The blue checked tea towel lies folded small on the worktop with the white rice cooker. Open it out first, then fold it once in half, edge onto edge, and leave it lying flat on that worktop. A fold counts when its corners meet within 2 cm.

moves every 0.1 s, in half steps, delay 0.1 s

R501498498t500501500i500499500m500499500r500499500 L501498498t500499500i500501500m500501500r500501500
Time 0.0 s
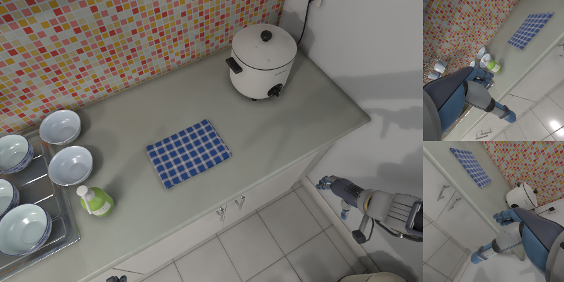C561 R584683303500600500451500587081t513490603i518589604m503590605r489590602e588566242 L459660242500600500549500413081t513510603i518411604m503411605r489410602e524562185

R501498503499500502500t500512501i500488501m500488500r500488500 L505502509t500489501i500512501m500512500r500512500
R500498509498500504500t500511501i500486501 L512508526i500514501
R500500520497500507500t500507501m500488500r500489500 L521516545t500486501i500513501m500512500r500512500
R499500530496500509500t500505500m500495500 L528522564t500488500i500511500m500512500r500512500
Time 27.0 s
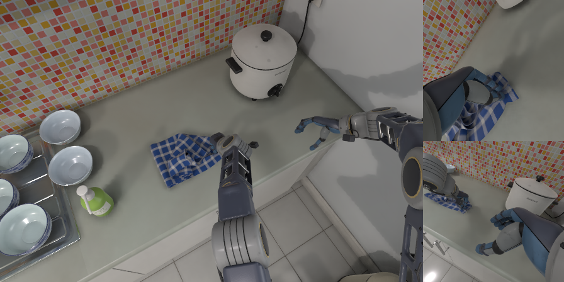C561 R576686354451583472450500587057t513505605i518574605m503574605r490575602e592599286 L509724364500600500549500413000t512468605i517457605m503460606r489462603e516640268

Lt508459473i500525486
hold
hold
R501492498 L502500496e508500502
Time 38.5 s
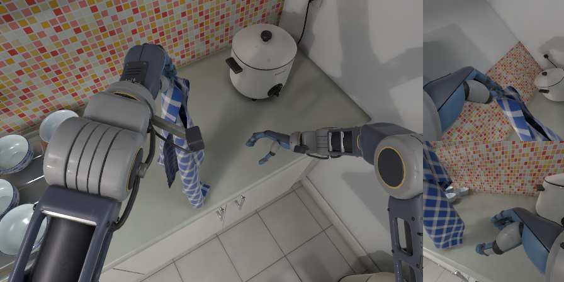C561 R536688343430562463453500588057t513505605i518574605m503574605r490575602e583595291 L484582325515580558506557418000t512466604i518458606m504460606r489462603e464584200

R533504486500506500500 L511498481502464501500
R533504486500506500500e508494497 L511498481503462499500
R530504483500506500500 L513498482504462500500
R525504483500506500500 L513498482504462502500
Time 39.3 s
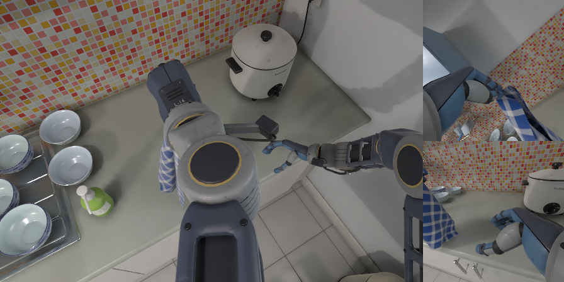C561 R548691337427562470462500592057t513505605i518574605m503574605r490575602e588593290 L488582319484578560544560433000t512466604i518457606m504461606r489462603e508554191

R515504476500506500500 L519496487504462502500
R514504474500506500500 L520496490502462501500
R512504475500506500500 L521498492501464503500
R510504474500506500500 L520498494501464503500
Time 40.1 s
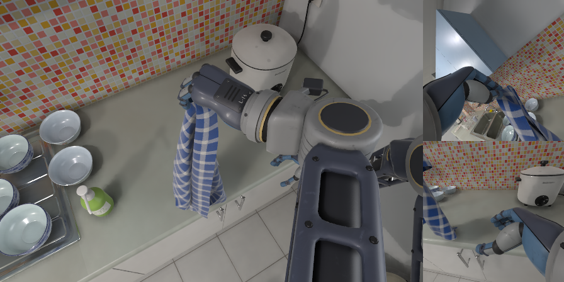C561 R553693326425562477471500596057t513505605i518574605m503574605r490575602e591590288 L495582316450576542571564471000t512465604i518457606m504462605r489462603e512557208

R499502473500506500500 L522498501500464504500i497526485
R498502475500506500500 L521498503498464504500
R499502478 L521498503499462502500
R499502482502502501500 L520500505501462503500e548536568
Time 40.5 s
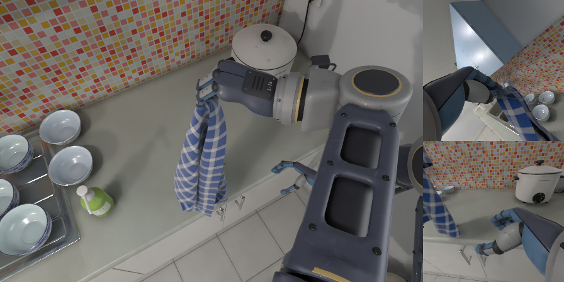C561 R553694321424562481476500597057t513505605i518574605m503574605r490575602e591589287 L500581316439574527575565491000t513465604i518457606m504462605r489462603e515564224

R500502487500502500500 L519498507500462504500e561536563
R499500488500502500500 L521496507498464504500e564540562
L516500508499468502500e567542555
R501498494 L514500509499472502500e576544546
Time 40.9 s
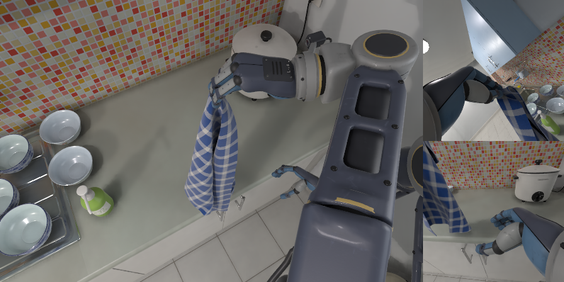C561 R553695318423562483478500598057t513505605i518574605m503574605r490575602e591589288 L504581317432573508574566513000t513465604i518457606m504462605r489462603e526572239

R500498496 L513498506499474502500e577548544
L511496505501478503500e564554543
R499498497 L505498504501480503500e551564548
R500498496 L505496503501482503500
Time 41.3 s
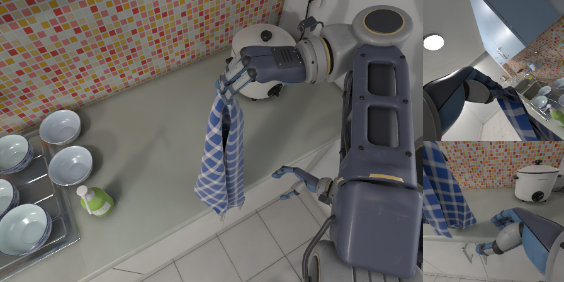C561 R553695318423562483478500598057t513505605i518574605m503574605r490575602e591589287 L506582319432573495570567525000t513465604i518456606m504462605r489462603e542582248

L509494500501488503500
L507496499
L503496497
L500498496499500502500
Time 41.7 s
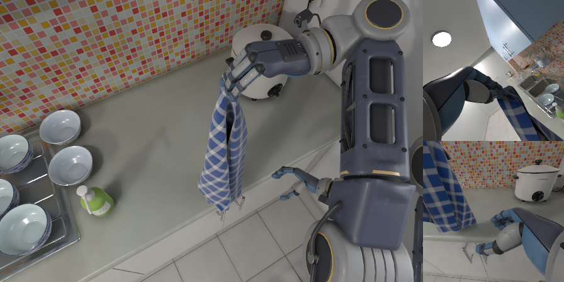C561 R553695317423562483478500598057t513505605i518574605m503574605r490575602e591589287 L508581320432572488566568533000t513465604i518456606m504462605r489462603e547596257

hold
hold
R499498497500502500500
hold
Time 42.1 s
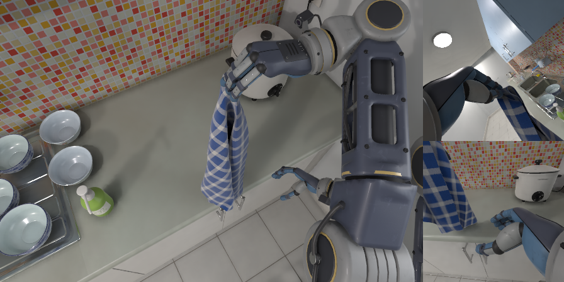C561 R553695317423562483478500598057t513505605i518574605m503574605r490575602e591589287 L508581320431572488565568532000t513465604i518456606m504462605r489462603e547596257

hold
R501498498
hold
hold
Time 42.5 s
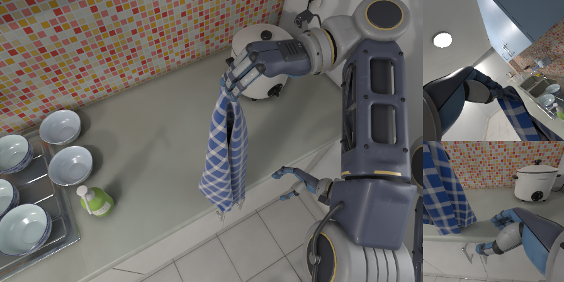C561 R553695317423562483479500598057t513505605i518574605m503574605r490575602e590589287 L508581320431572488565568532000t513465604i518456606m504462605r489462603e547595257

hold
hold
hold
hold
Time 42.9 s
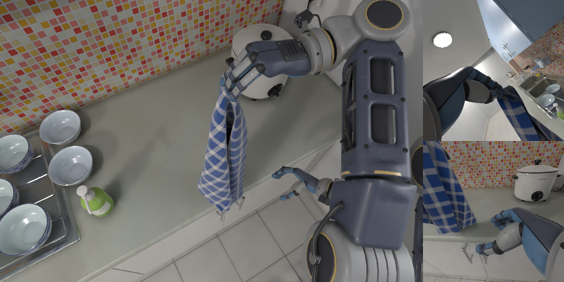C561 R553695317423562483479500598057t513505605i518574605m503574605r490575602e590589287 L508581320431572488565568533000t513465604i518456606m504462605r489462603e547595257

hold
hold
hold
hold
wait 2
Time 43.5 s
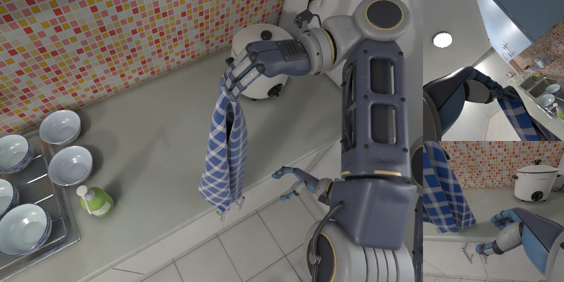C561 R553695317423562483479500598057t513505605i518574605m503574605r490575602e590589287 L508581320431572488565568533000t513465604i518456606m504462605r489462603e547595257

hold
hold
hold
hold
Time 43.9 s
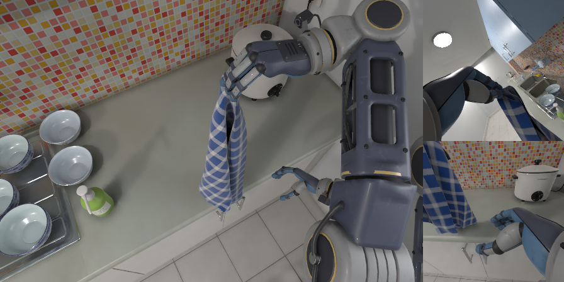C561 R553695317423562483479500598057t513505605i518574605m503574605r490575602e590589287 L508581320431572488565568533000t513465604i518456606m504462605r489462603e547595257

hold
hold
hold
hold
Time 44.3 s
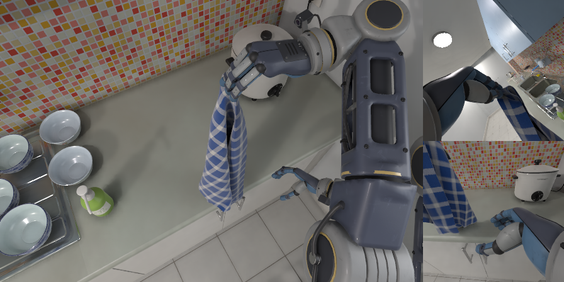C561 R553695317423562483479500598057t513505605i518574605m503574605r490575602e590589287 L508581320431572488565568533000t513465604i518456606m504462605r489462603e547595257

hold
hold
hold
hold
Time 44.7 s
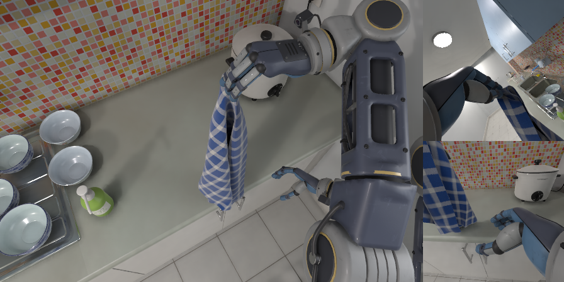C561 R553695317423562483479500598057t513505605i518574605m503574605r490575602e590589287 L508581320431572488565568533000t513465604i518456606m504462605r489462603e547595257

hold
hold
hold
hold
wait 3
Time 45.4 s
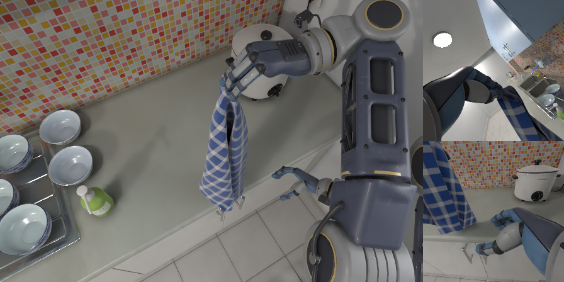C561 R553695317423562483479500598057t513505605i518574605m503574605r490575602e590589287 L508581320431572488565568533000t513465604i518456606m504462605r489462603e547595257

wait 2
R492502503500492500500t500503500i500496500m500495500r500495500
R483506508500484500500
R473510512500476500500i500496500m500495500r500495500
R466514517500470500500t500503500i500496500m500497500r500497500
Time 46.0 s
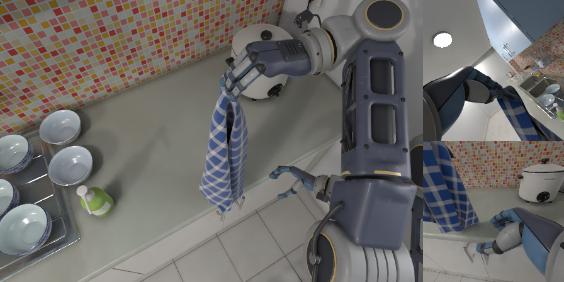C561 R550696319425562477471500596051t513507605i518571605m503570605r490570602e590590288 L508581320431572488565568532000t513465604i518456606m504462605r489462603e547595257

R460514519500466500500t500503500
R460514519500466500500t500503500
R460516519500468500500t500508499i500495499m500497499
R465514519500470500500t500501500i500499500m500499500
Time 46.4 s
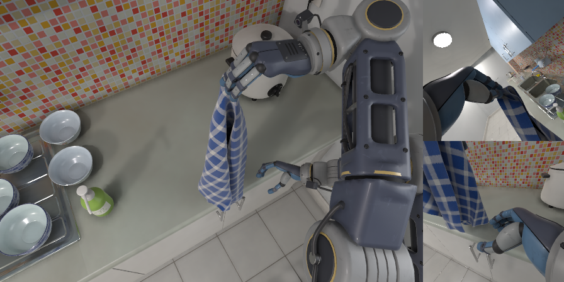C561 R543699322432562461450500587046t513510605i518568605m503568605r490568602e586596292 L508581320431572488565568532000t513465604i518456606m504462605r489462603e547595257

R472510513500476500500i500501500
R481506509503482499500m500501500
R490502502t500499500m500501500
R496500498500498500500
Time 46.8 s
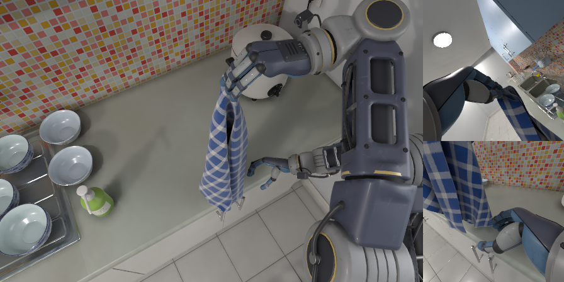C561 R536702325441562448434500575044t513511605i518568605m503567605r490568602e582603295 L508581320431572488565568532000t513465604i518456606m504462605r489462603e547595257

hold
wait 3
R500496500
R498496499
hold
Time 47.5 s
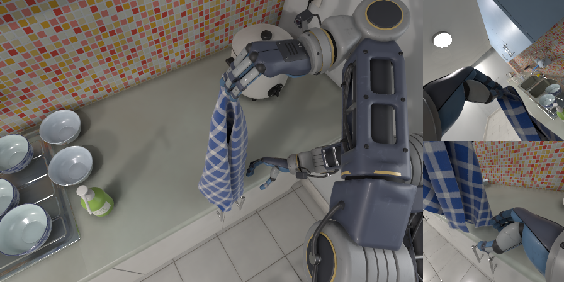C561 R536703325441562448434500575044t513511605i518568605m503568605r490568602e582603295 L508581320431572488565568533000t513465604i518456606m504462605r489462603e547595257

hold
hold
R492496488
R482494476500498500500
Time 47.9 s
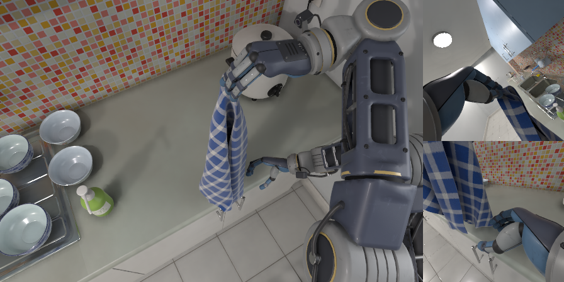C561 R536702325441562448434500575044t513511605i518568605m503568605r490568602e581603295 L508581320431572488565568532000t513465604i518456606m504462605r489462603e547595257

R475494469
R472496465500498500500
R468498463
R467500467500498500500
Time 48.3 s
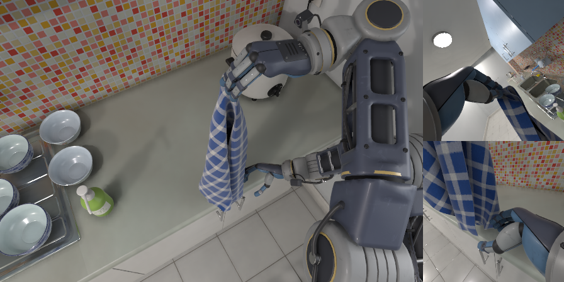C561 R530702319442562447433500574044t513511605i518568605m503568605r490568602e579601294 L508581320431572488565568533000t513465604i518456606m504462605r489462603e547595257

R473502472
R480502477
R489500486
R496498494
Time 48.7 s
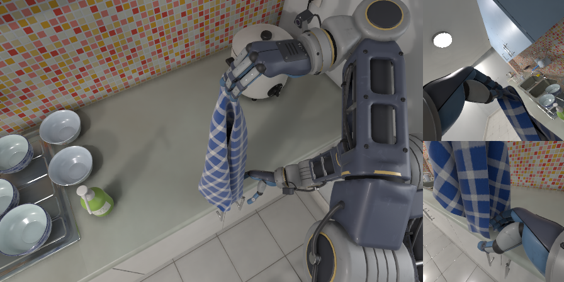C561 R525702313442562447432500574044t513511605i518568605m503568605r490568602e576600293 L508581320431572488565568532000t513465604i518456606m504462605r489462603e547595257

hold
hold
R496502498t500505500i500495500m500495500r500495500
R491506496
R492508494t500505500i500495500m500495500r500495500
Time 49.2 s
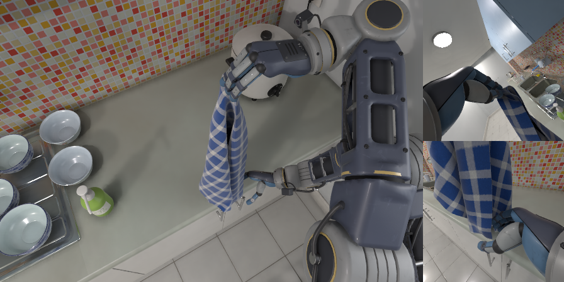C561 R524703313442562447433500574043t513512605i518567605m503567605r490568602e576600293 L508581320431572488565568533000t513465604i518456606m504462605r489462603e547595257

R494506495t500505500i500495500m500495500r500495500
R495502496t500504500i500495500m500495500r500495500
Rt500505500i500495500m500495500r500495500
Rt500505500i500495500m500495500r500495500
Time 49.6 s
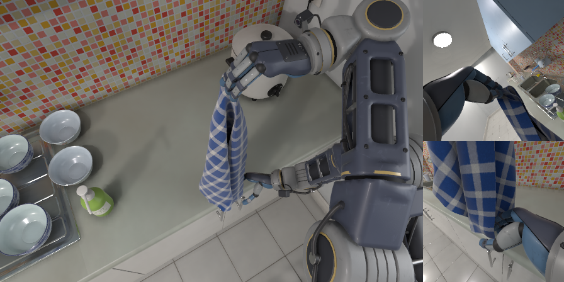C561 R523704313442562447433500574031t513517605i518561605m503561605r490562602e575601293 L508581320431572488565568532000t513465604i518456606m504462605r489462603e547595257

Rt500505500i500495500m500495500r500495500
Rt500505500i500495500m500495500r500495500
Rt500505500i500495500m500495500r500495500
Rt500506500i500495500m500495500r500495500
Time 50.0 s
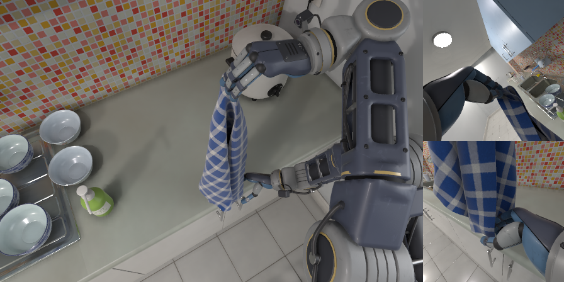C561 R523704312442562447433500574020t513522605i518555605m504555605r490556602e575601293 L508581320431572488565568532000t513465604i518456606m504462605r489462603e547595257

Rt500506500i500495500m500495500r500495500
Rt500506500i500494500m500495500r500494500
Rt500506500i500494500m500495500r500494500
Rt500506500i500494500m500495500r500494500
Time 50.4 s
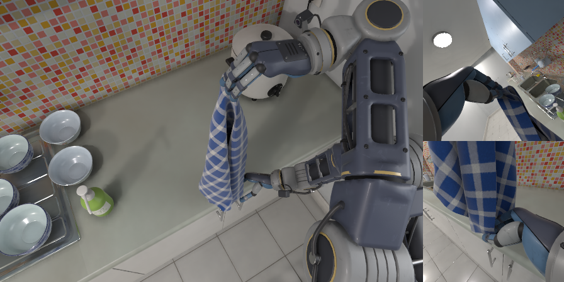C561 R523704312442562447433500574008t513529605i518549606m504549605r490550602e575601293 L508581320431572488565568532000t513465604i518456606m504462605r489462603e547595257

Rt500506500i500494500m500495500r500494500
Rt500506500i500493499m500495500r500494500
Rt500508499i500493498m500495500r500495500
Rt500507498i499495498m500499499
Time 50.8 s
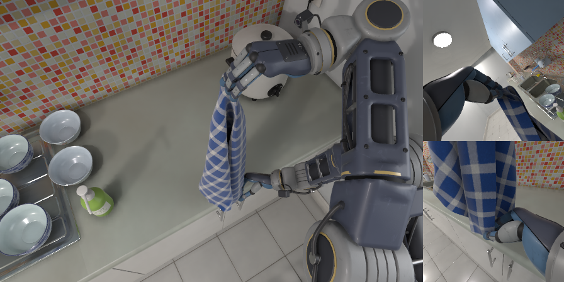C561 R523704312442562447433500574000t513533606i518545606m503543606r489542603e575601293 L508581320431572488565568532000t513465604i518456606m504462605r489462603e547595257

Rt502523491i498486494m500494496
Rt505538480i496477488m501489493
Rt508547470i496472483m501486492
Ri496474484m502487493
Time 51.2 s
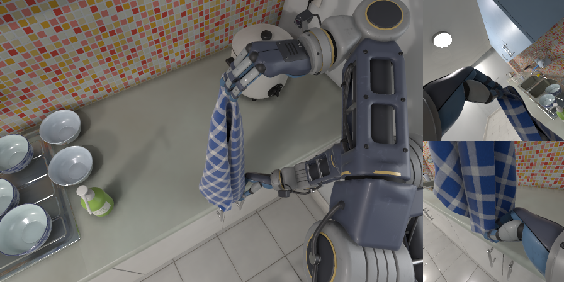C561 R523704312442562447433500574000t511536605i518541605m503541605r490539603e575601293 L508581320431572488565568532000t513465604i518456606m504462605r489462603e547595257

hold
hold
hold
hold
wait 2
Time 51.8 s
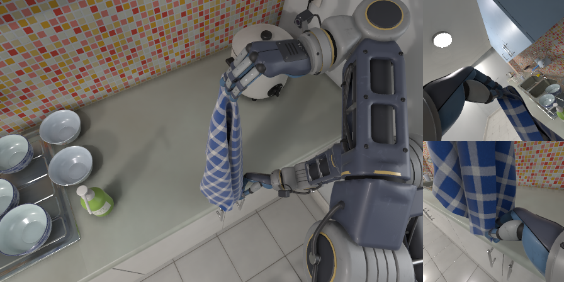C561 R523704312442562447433500574000t511538605i518542605m503541605r490539603e575601293 L508581320431572488565568532000t513465604i518456606m504462605r489462603e547595257

hold
hold
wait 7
R506488505503500499500 L487498494501506498500e508460473
R513474515507500499500 L476500491501512498500e507424446
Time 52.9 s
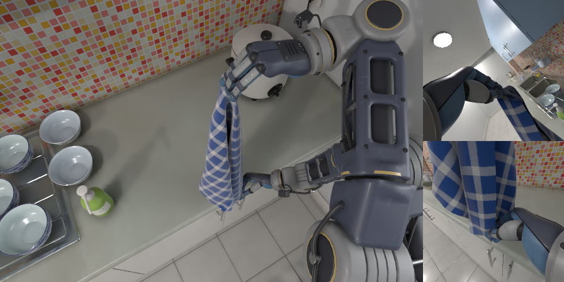C561 R523704312442562447433500574000t511538605i518542605m503541605r490539603e575601293 L508581320431572488565568533000t513465604i518456606m504462605r489462603e547595257

R520458523510502498500 L461500484502520496500e497408430
R526448530511502496500 L449504485501528494500
R532438537514502493500 L438504482502532492500
R534432540514502493500 L433506482502536492500
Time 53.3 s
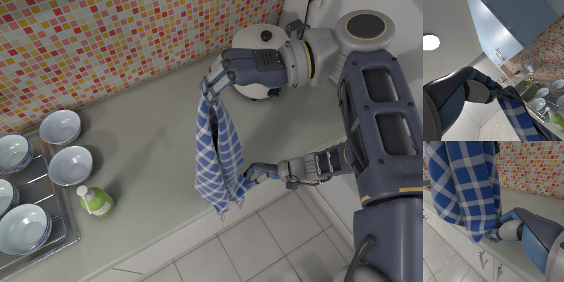C561 R527697318443566451433497574000t511538605i518542605m503541605r490539603e577595290 L500582318432573498571566523000t513465604i518456606m504462605r489462603e547577242

R535430543516502494500 L431506482502538492500
R535428543516502494500 L431506482502538492500
R534426542516502494500 L431508483500536491500
R534424542518502495500 L429512483500536491500
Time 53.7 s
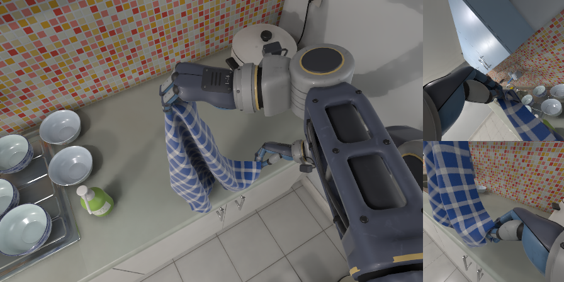C561 R536680329446575462434491575000t511538605i518542605m503541605r490539603e581584283 L484585315440578519579561500000t512464604i518457606m503461605r489462603e539563225

R529420542520500496500 L428520480500536491500
R523414541521500497500 L426530479499536488500
R517408543522498499500e501470470 L428540480496534485500
R513402543524496500500 L428548480496532485500
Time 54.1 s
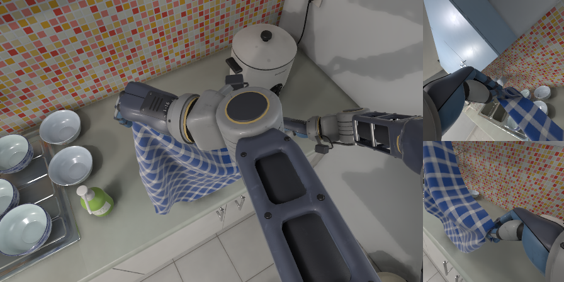C561 R542662339448581474434481573000t511538605i518542605m503541605r490539603e583576276 L468591312454583532581554477000t512464604i518457606m503460606r489462603e531556212

R506400540528496502500 L430556481496532485500
R502400538528496502500 L433562482495530482500
R497400534527492504500 L440568483493526481500
R493402530528490506500 L445574486492524483500
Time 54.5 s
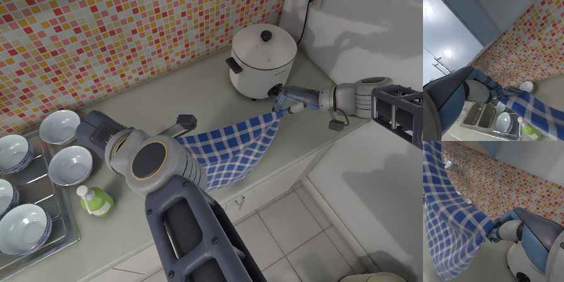C561 R542641349448585488432467565000t511539605i518542605m503541605r490539603e584571270 L453604309472589537580543457000t511463603i518457606m503460606r489462603e524555208

R489408519524488509500 L456576486494522484500
R486414511520486509500 L466574489494520484500
R482416505520482509500 L476578491496518485500
R474414495518476513500 L484586492497518483500
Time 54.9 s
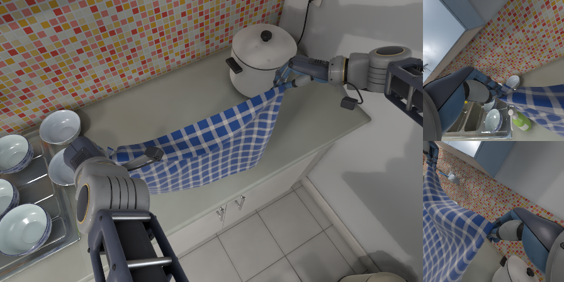C561 R540622354443582497428453551000t511539605i518542605m503541605r490539603e586569268 L445621307489593535576531443000t511463603i518457606m503460606r489462603e512558210

R469414486517472515500 L495594496497516483500
R465422480515470516500 L506594496499514484500
R464430472512468517500 L517592501499514484500
R461434469510468516500 L520590500498512486500
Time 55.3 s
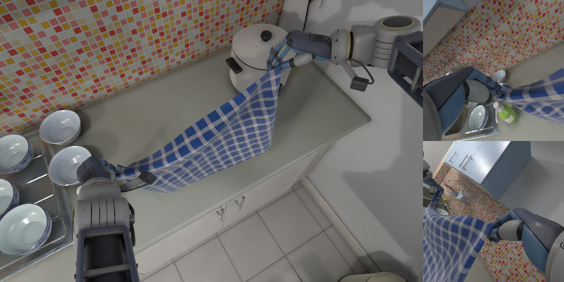C561 R532604351436577494426440529000t511538605i518541605m503541605r490539603e586569269 L445642306505594534572520434000t511462603i518457606m503459606r489462603e497563210

R459438465509466515500 L522588501500510487500
R455446464506466516500 L525586503500510487500
R452454465506466516500 L526584505500510487500
R449458463504464515500 L528582506500510487500
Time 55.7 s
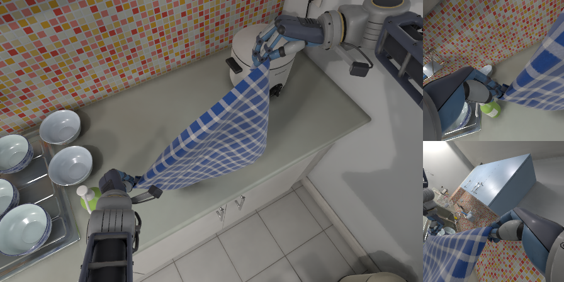C561 R522591343431570482428430507000t511538605i518541605m503541605r490539603e585572272 L450661307517593532568512428000t511462603i518457606m503459607r489462603e487570214

R446466460501464516500 L532580506500510487500
R442474458500466515500 L534576507501510487500
R441478457498466514500 L535572510501510487500
R439484456498464514500 L537570510501510487500e466550526
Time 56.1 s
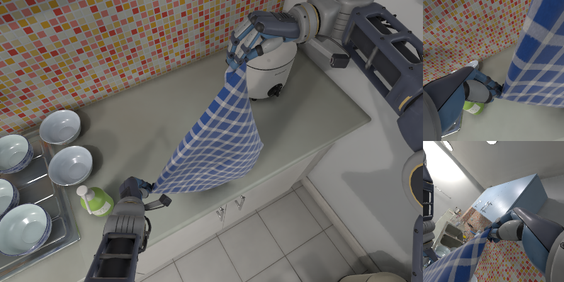C561 R512585335430563466436424490000t511538605i518541605m503541605r490539603e580579278 L457677309527591531564507423000t511462603i518457606m503459607r489462603e480579220

R441488457497464512500 L537568510502510490500m502515490e469550525
R443490461497468512500 L533562509502508492500
R452490465498474510500 L530552507502508492500
R466490473498480508500 L521540503501506494500
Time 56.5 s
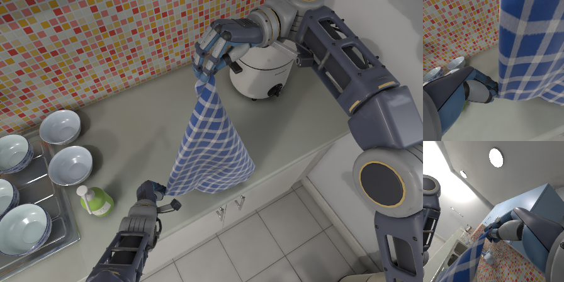C561 R497583325437555446449418475000t511538605i518541605m503541605r490539603e570590285 L466693312538588529558502419000t511462603i518457606m503459607r489462603e474589226

R478490481497486505500 L513528501500504496500
R490492489 L506514501
R501494494499498502500 L502506496t508465475
L500504496
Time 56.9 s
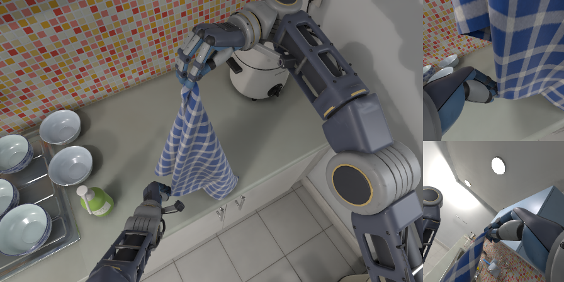C561 R492582322440553440454416472000t511538605i518540605m503541605r490539603e563597288 L468698313541587528556501417000t511462603i518457606m503459607r489462603e471594228

hold
hold
hold
hold
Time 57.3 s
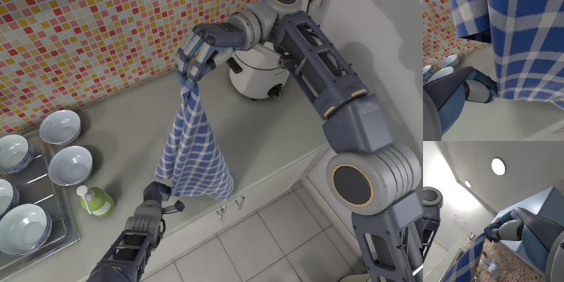C561 R492582322440553440454416472000t511538605i518540605m503541605r490539603e563597288 L468698313541587528556501417000t511462603i518457606m503459607r489462603e471594228

hold
hold
hold
hold
